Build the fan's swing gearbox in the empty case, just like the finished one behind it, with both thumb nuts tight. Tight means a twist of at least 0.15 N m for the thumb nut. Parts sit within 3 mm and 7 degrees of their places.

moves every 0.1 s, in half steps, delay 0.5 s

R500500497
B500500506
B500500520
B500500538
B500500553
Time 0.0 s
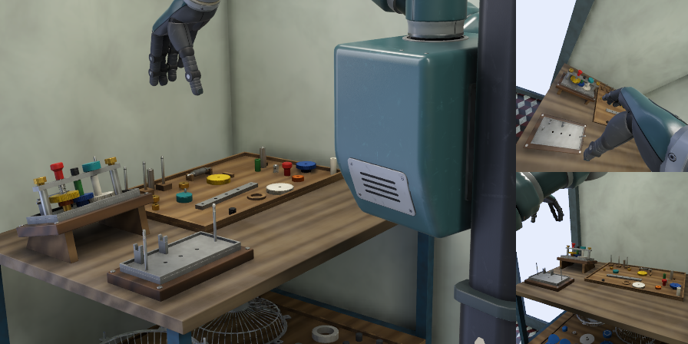C516 R464555572500600500442500582096t515488623i521606624m504606625r487607622l472604602e540513607

B500500560
B500500558
B500500549
B500500534
B500500516
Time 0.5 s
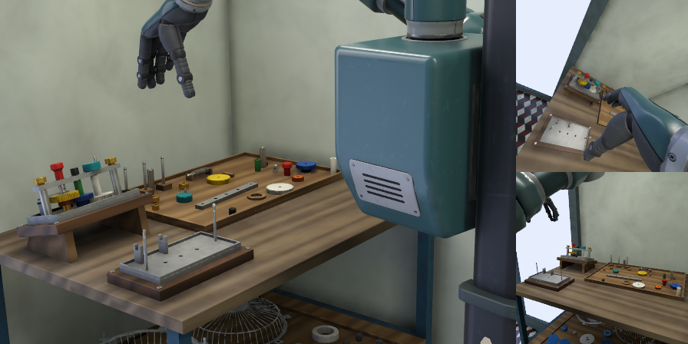C516 R460555564500600500436500577096t515488623i521606624m504606625r487607622l472604602e534513606

hold
hold
hold
hold
hold
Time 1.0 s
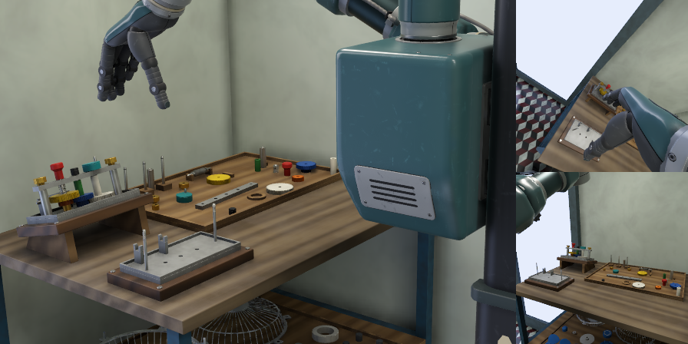C516 R451555546500600500423500564096t515488623i521606624m504606625r487607622l472604602e516513600

hold
Ri498500500m500488501r500494501l500499500
Ri496500500m500457488r500467498l502482507
Ri495500500m502441464r502438474l505451500
Rm502454454r502443453l507437475
Ri498500500m502478464r503467451l505454453
Rr502492471l503482460
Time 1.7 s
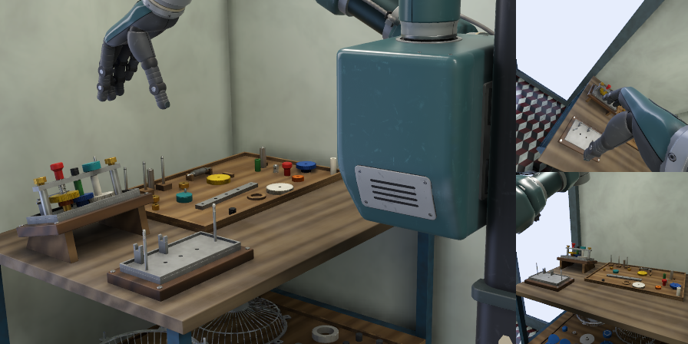C516 R451555546500600500423500564096t515488623i521606624m504606625r487607622l472604602e516513599

Rm500498493l500499479
Rm500500495l501500496
R500502503t500505501i499495501r500501495l501501496
R499504513t500510501i499489501e510496509
R500508527t500512501i500489501l500501498e521490516
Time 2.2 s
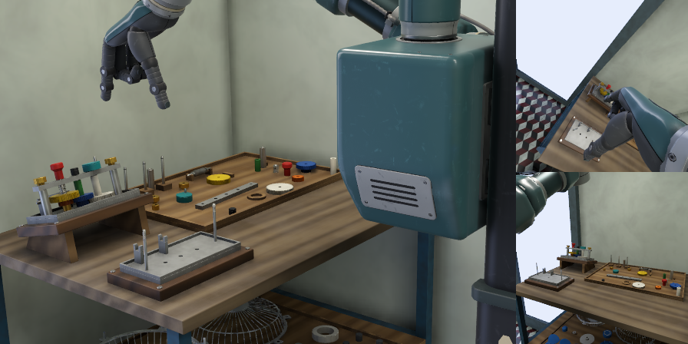C516 R451555546500600500423500564072t515488623i516604624m506544580r490540575l478538572e516513599

R501510538t500513500i500488500r500500499e528492522
R499512550t500512500i500487500
R492514563t500513500i500487500
R490518571t500514500i500487500
R490520577t500513500i500488500
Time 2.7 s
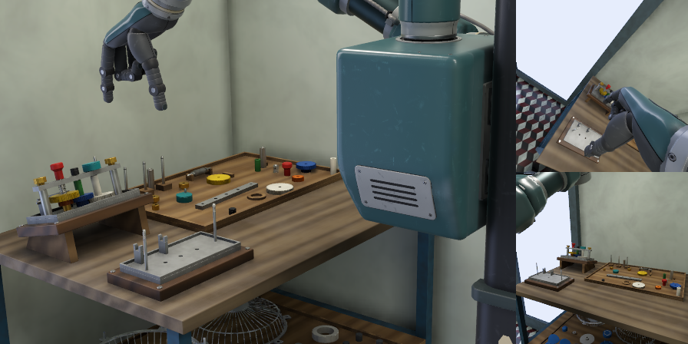C516 R451555548500600500423500564061t515495624i515597625m506544574r490540566l479539560e517513600

R492520578t500510500i500488500
R491522580t500509500i500495500
R489524581t500507500i500495500
R492522584t500502500i500497500
R494522585i500499500
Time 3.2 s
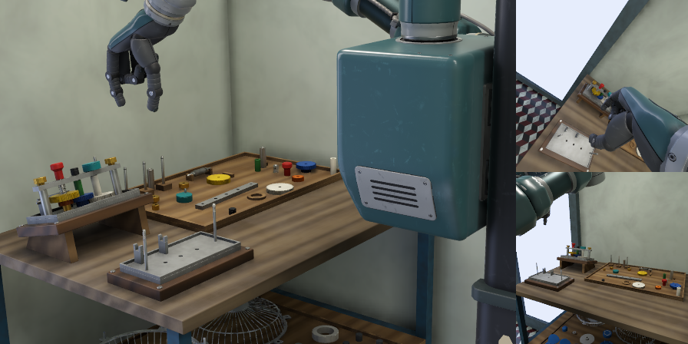C516 R449560565500600500423501564032t515514624i515578625m506544574r490540566l479539560e524515609

R493520580t501507498i501492498m500500499r500500499l500500499
R490520577t500501500i500499500m500500501r499500500l500499500
R489520579t500505499i500495499m501500500l500500499
R491522583t500512497i501488497m500500498r500500498l500500498
R492522581t500501500i500499500m500501500r501500500l501500500
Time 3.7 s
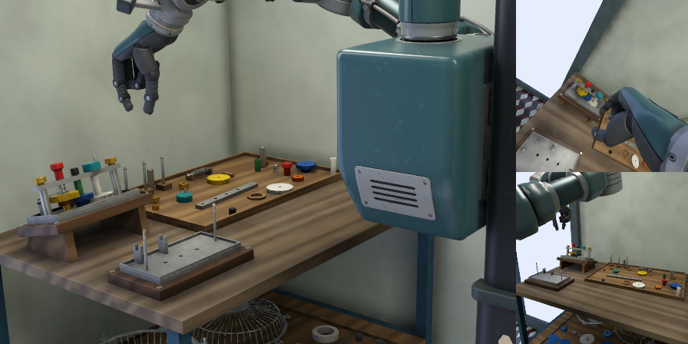C516 R447566588500600500423501564017t515525624i515569625m506543574r490540566l479539560e534522619

R493522580t499496501i499505501m500500501r500500501
R495520578m500500502
R490522577t500495501l500500501
R479524578
R469530574
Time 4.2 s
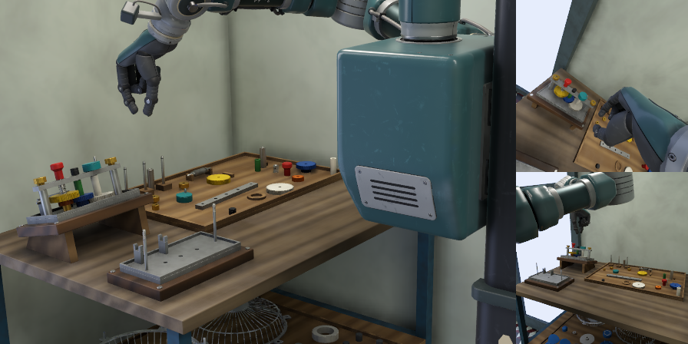C516 R445572611500600500423501564003t515533622i516559623m506543573r490540565l478539558e541529625

R459536568
R454538564
R454534561
R459536555
R468546542
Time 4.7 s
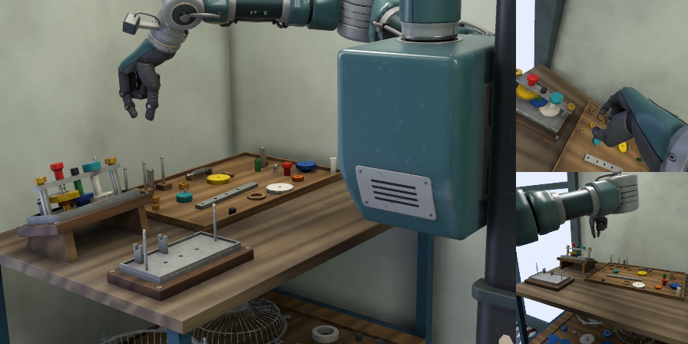C516 R441579633500600499423501564014t515526624i515567625m506544574r490540566l479539560e543535628

R477554525
R488552508
R496544499
R501534496
R501522496
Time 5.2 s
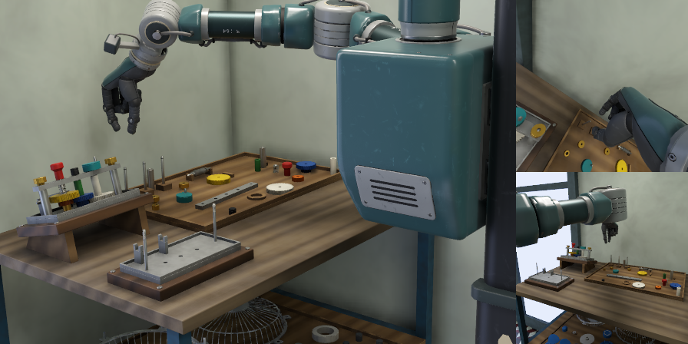C516 R430589651501600499423501564015t515526624i515567625m506544574r490540566l479539560e532542624

hold
R501500496
hold
hold
hold
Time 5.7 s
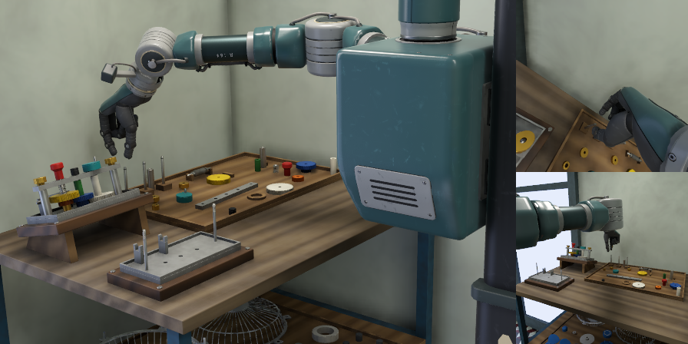C516 R427602654500600500423500564015t515526624i515567625m506544574r490540566l479539560e529549623

hold
R501498496
R502496494
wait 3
R503506500
R504514504
R506524508
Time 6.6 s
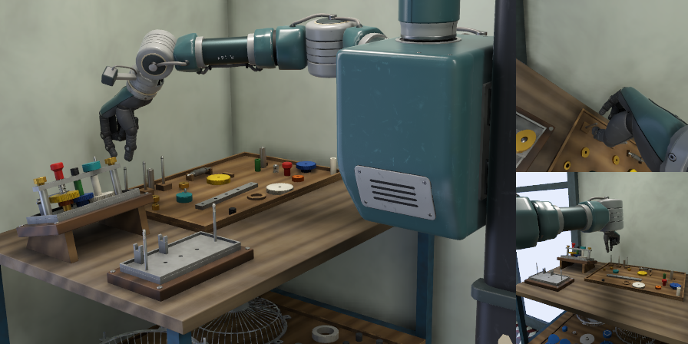C516 R428602653500600500423500564015t515526624i515567625m506544574r490540566l479539560e529550623

R506530508
R505534507
R503536503503502500500
R501530499
R501520496
hold
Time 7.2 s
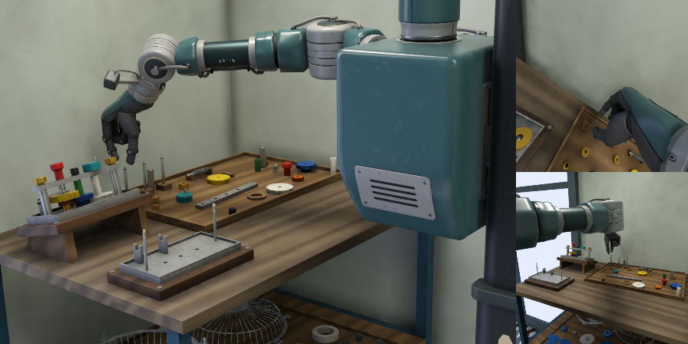C516 R428605655500600500423500564015t515526624i515567625m506544574r490540566l479539560e529551623

R501502499
hold
hold
R500498494t500503500i500498500
R498498493t500505500i500496500
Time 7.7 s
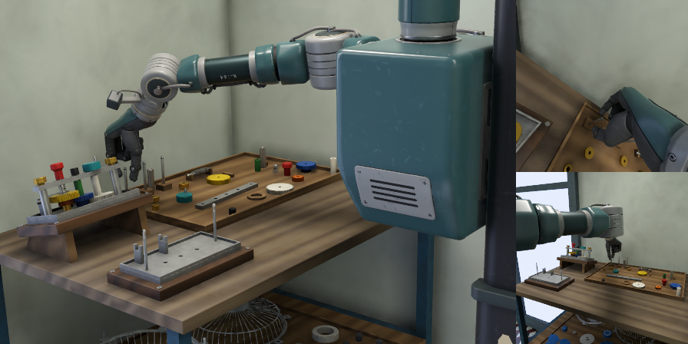C516 R429613656500600501424500565015t515526624i515567625m506544574r490540566l479539560e529555623

hold
R500498497t500504500i500496500
Rt500503500i500496500
Rt499503500i500496500
Rt500504500i501496500
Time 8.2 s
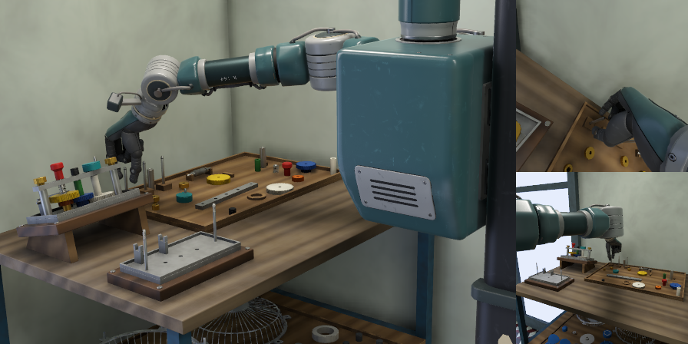C516 R429614656500600501424500565013t515527624i515567625m506544574r490540566l479539560e529556623

Rt500504500i501496500
Rt500504500i500496500
Rt500504500i500496500
Rt500504500i500496500
Rt500504500i501495500
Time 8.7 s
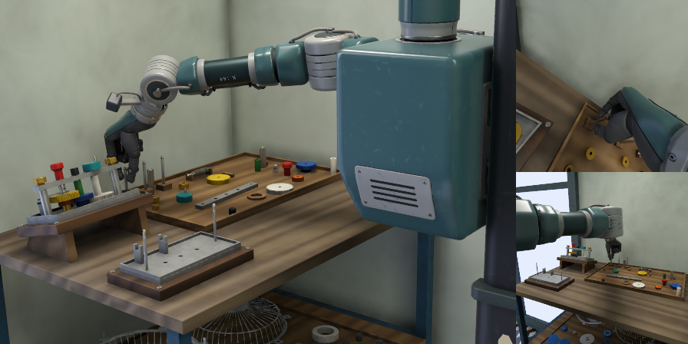C516 R429614656500600501424500565004t515533624i515561625m506544574r490540566l479539560e529556623

Rt500504499i501496499r500500499
Rt501510496i502490496m500500497r500500497l500500498
Rt502516493i503484492l501500497
Rt502516493m500500497r500500497
R501494496t502517494i503484494m500500497r500500497l501501497
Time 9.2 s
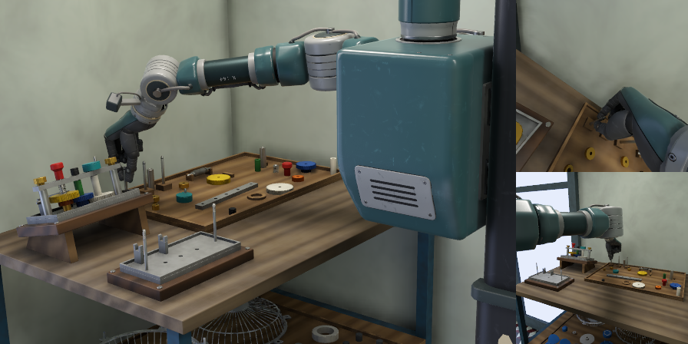C516 R429614656500600501424500565000t515538625i516556626m506544574r490540566l479539560e529556623

R503490497i502484494m500500497r500500497
R501486499t502516494m500500497r500500497l500500498
R501482499t504512496i499486494m500500497r500500497l500500498
R500480497t505507498i499492497m500500497l500500498
R501476496t506505498i499493497m500500497r500501497l500501498
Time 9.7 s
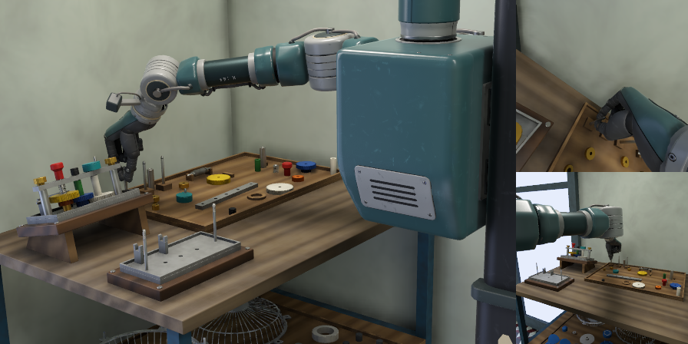C516 R428614656500600501424500565000t515539624i518554625m506544571r490540563l479539557e529556623

R501474496t505506498m500500497l500501498
R501472496i500494498m500501498
R501472496t502508498m500501498r500501499l500501499
R503474497
R503478497
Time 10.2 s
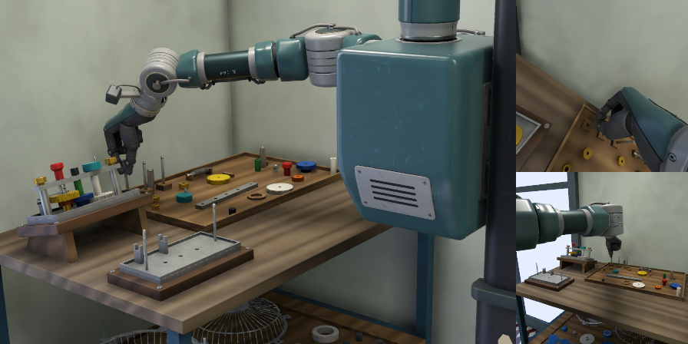C516 R428610656500600501424500565000t514539624i518554625m506544566r490540559l479540554e529554623

Rr500502499
hold
hold
hold
R504492493t501506498
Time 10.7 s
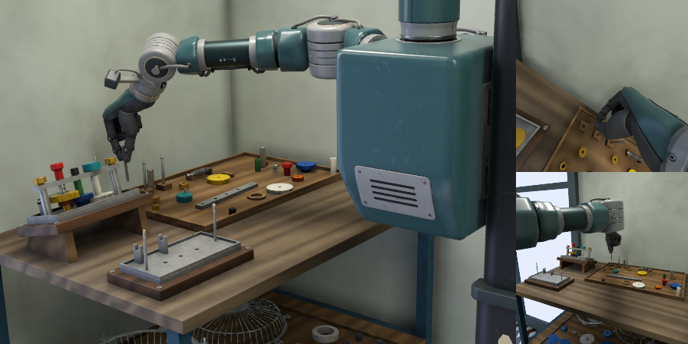C516 R429603656500600501424500565000t516539624i516555626m506545564r490541557l478541552e529551623

R509486487t501505498i501494498m500500501r500500501
R513480482t500504499r500499502l501500501
R517478478499500501500i500495499m500499502
R522478472m500499502r500499502l501499502
R531480466i500496499m500499502
R537482455m500500502r500500502e536482516
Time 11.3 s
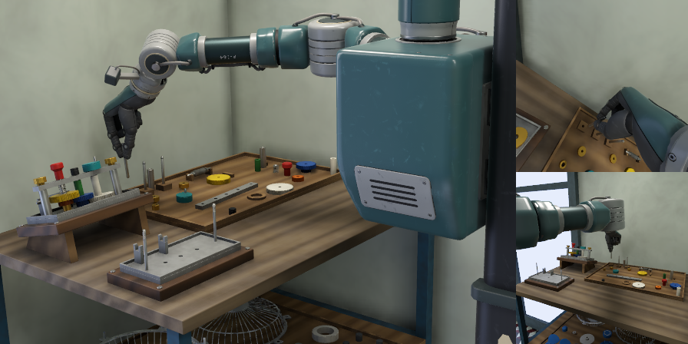C516 R429601655500600501424500565000t516539624i516555626m506545563r490543556l478541552e530550624

R539484447t501504499l500500501
R543488439499500501500i501496498
R546492436t501505498i501495498
R549492436t501506498i501494498r500500499
R547492438t501507498i501494498m500500499l500500499
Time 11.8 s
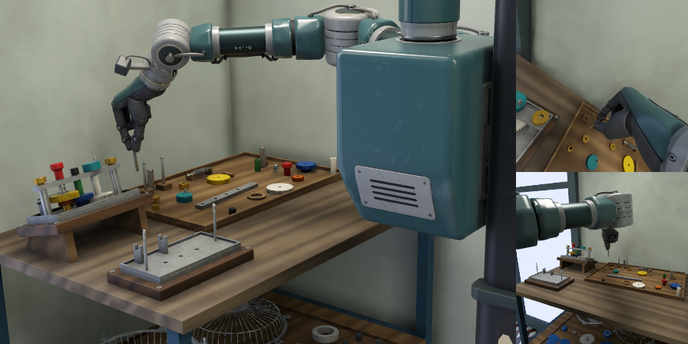C516 R435596648499600500424499565000t516538625i516555626m506544566r490542559l479540554e537546627

R544492438499498501500i501493497m500500498r499500498l500500498
R542490438t501508497i501492497m500500497r499501497l500501498
R544490438l500501498
R541490435m500501498r500501498
R538494430499500501500m500501498e511488499
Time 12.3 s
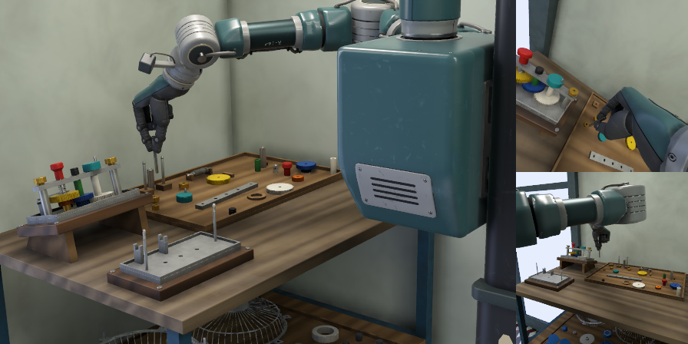C516 R447594632498600500424498565000t516539624i516555626m506544567r490542560l479541554e549543631

R532498424
R524502422
R515504423
R512508423499500501500t500506498i501494498
R515508423t500504499i501496499m500499501r500500501
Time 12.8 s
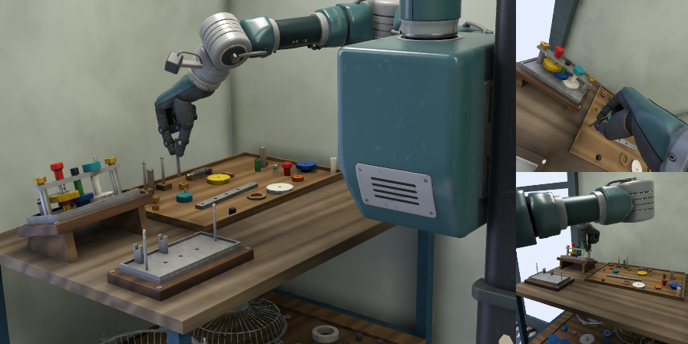C516 R459591616496600500424497565000t516539624i516554625m506545564r490543557l478542552e556541633

R517508424t500503499m500499503r500499502l501499502
R514508424m500499504r500499503
R511512427l501499502
R510518434499500501500
R509530454
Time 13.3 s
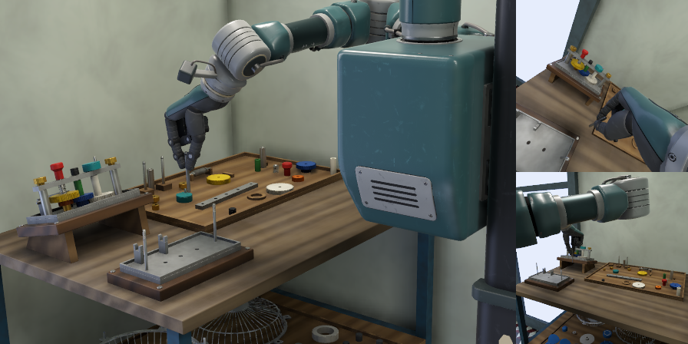C516 R464593595495600499424497565000t516539624i516554625m506545563r490543556l478542551e552539632

R507540474
R504542490
R500538497
R500528497
R501520496
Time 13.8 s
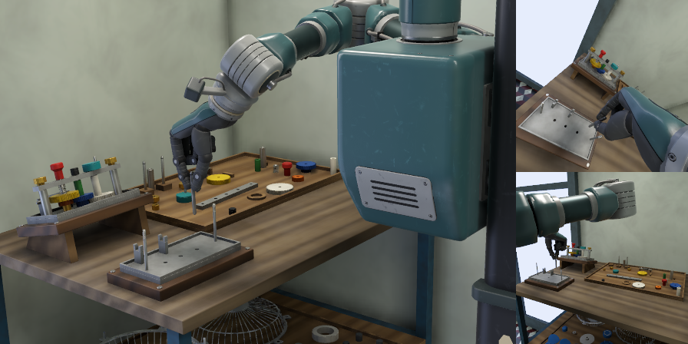C516 R468597577494600498424496565000t516538624i517555626m507544567r490542559l479540554e540539628

R501510496
hold
hold
R500502497501500501500
R500504494503500503500
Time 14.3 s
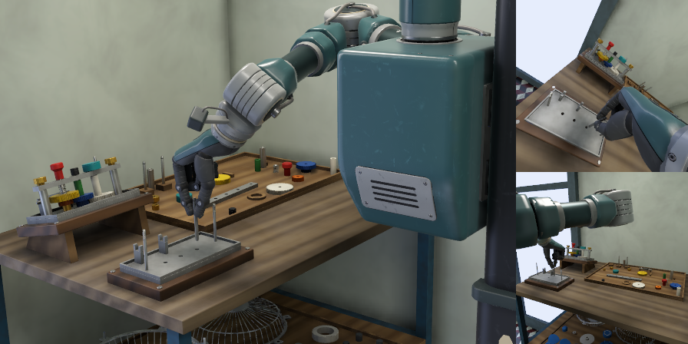C516 R468606575494600498424496565000t516538624i517554626m506544567r490542560l479540554e537545627

R501506493504500504500
R500508494506500502500
R501506496504500501500
R500504494
R500500497501500501500
R500500497
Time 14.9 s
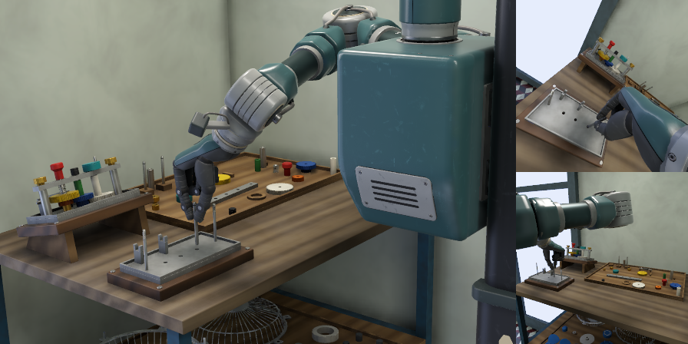C516 R468608575493600499424495565000t516538624i517554626m506544567r490542560l479540554e537546627

hold
hold
hold
R501500499
hold
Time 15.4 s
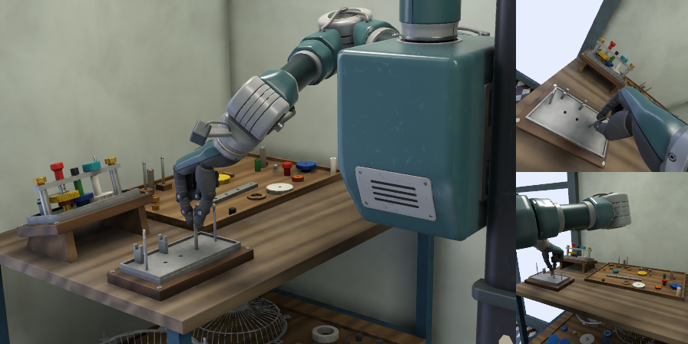C516 R468609574491600502424492565000t516538624i517554626m506544567r490542560l479540554e535547626

R501500499
R501502499
R501504499
R500504497
R500504497
R500504497
R500506497
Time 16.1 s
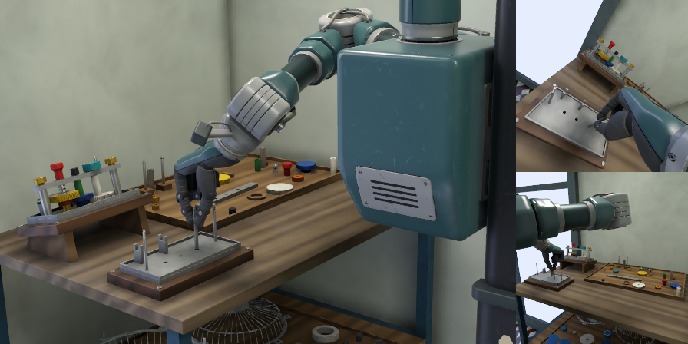C516 R468609574491600502424492565000t516538624i517554626m506544567r490542560l479540554e535547626

R500506497
R500504497
R500504497
hold
R500498497
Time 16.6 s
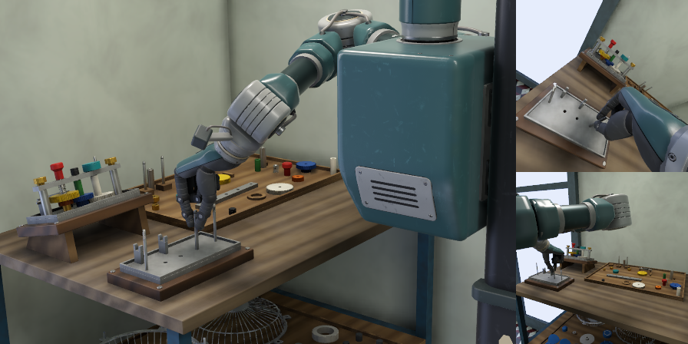C516 R468611575491600502424492565000t516538624i517554626m506544567r490542560l479540554e535548626

R501498499t501504499l500500501
hold
hold
hold
hold
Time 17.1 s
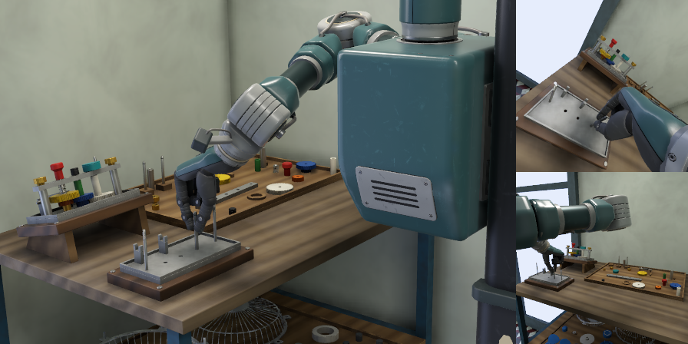C516 R468612574491600502424492565000t516538624i517554626m506544567r490542560l479540554e535549626

hold
Rt500501500i500499500
Rt500499500i500501500
Ri500501500
Rt500498500i500502500
Rt500497500i500503500
Rt500495500i499506500m500500501r500500501
Rt500489500i499511500m500500502r500500502l500500502
Rt500490500i499511500m500501503
Ri499508500m500501503r500500502
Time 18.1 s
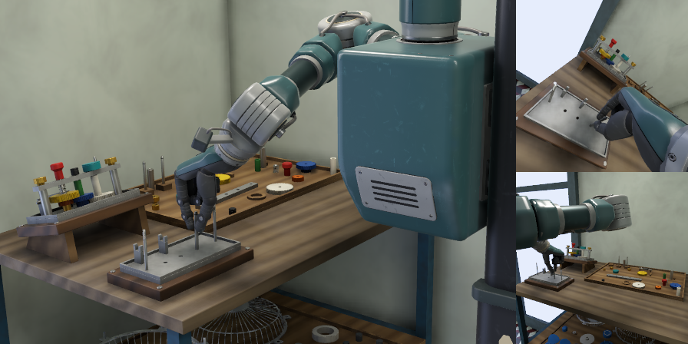C516 R468612575491600502424492565000t516537624i517556626m507544567r490542560l478540555e535549626

Rm500500502r500500502l500500502
Rm500500502r500500502
Rm500500502r500500502
R500492497l500500501
R500482497m500500502r500499501
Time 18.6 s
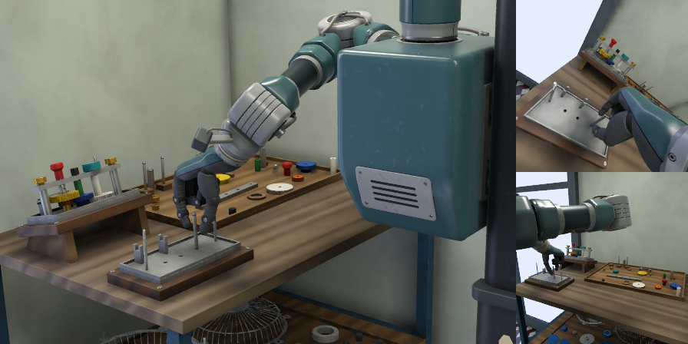C516 R468612575491600502424492565014t515527624i516567626m507545569r490542562l478540556e535549626

R500472497r500499501
R498464496m500499501r500499502l501499501
R498460496
R500462497m500499501
R500474500
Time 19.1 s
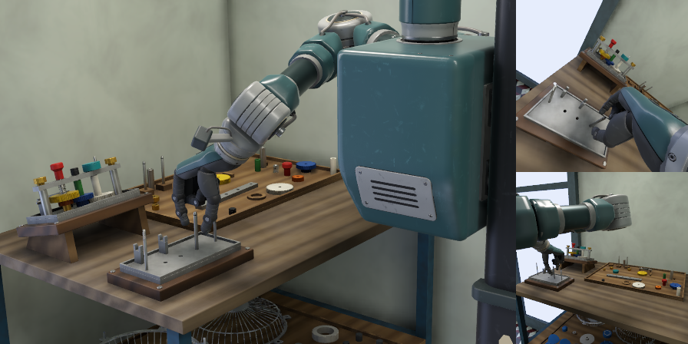C516 R468611575491600502424492565017t515525624i515569626m507545572r490542564l478540558e535548626

hold
hold
hold
hold
hold
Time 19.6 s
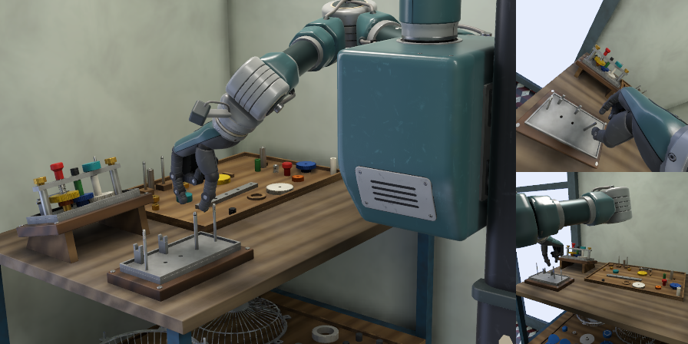C516 R468601575491600502424492565017t515525624i515569626m507544574r490541566l479539559e536543626

hold
R500502497
hold
R500500497
hold
Rt500498500i500502499
R503496505500502500500t500492500i500507499
R509492516499506501500t500487500i500513500
R513486530499512501500t500483500i500517500
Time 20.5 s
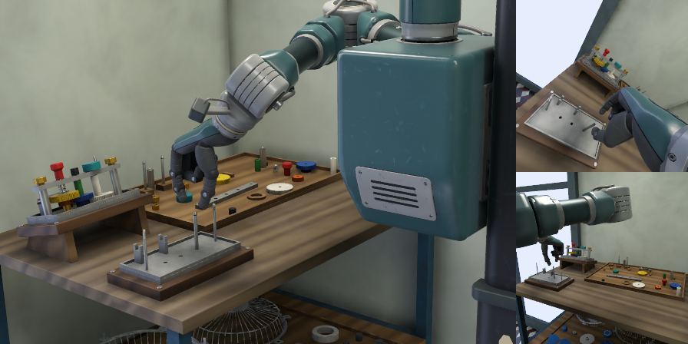C516 R468601575491600502424492565017t515525624i515569626m507543574r490541566l479539559e536543626

R514482542500516503500t500486500i500514500
R516480554499520504500i500508500
R522480562496522504500
R528486573496524504500
R533496580496526504500
R533504583498528506500
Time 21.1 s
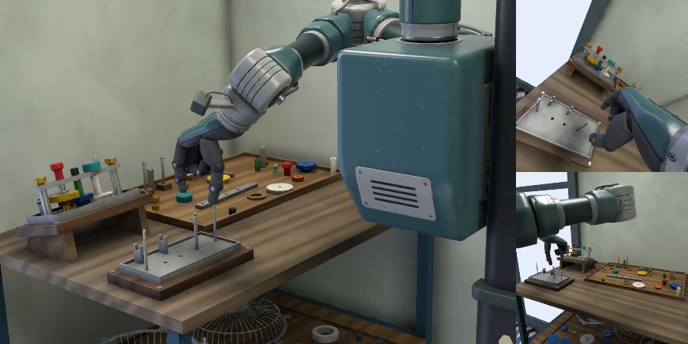C516 R470599580490600502428492569038t515510624i515584625m507543574r490541566l479539559e540542628

R535506582499528504500
R537508581497528503500
R537508581496528504500
R537508581498528506500
R537508581498526506500e564506498
